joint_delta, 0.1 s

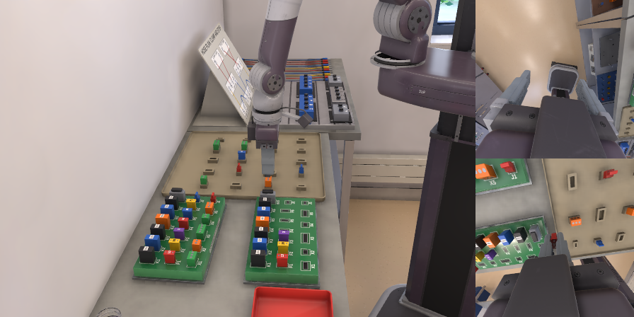R joints 30 37 29 99 -2 16 33, 373 -370 98, -1 -1 -100, -87 -49 1, 12. L joints 1 38 20 79 0 43 -1, 523 195 193, 0 0 -100, 0 -100 0, 94. Torso joints 830. Base. Camera 1205 176 644, -70 -54 -46, -59 81 -4

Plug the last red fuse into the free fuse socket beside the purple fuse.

R426521485467522526553488 L500500500500501500499500 B500500500
